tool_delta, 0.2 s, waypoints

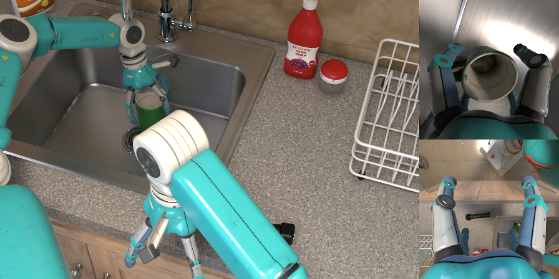R -44 793 474, 0 100 0, -43 0 90, 126, tips 0 -73 123, 72 0 123, 0 72 123, -72 0 123. L -145 1146 1071, 20 96 -17, 76 -27 -59, 105, tips 0 59 123, 59 0 123, 0 -59 123, -59 0 123. Camera 1215, 0 77 64, 100 0 0

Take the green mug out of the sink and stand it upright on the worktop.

R500500500 L500500500500500500490t500494500i495500500m500504500r504500500
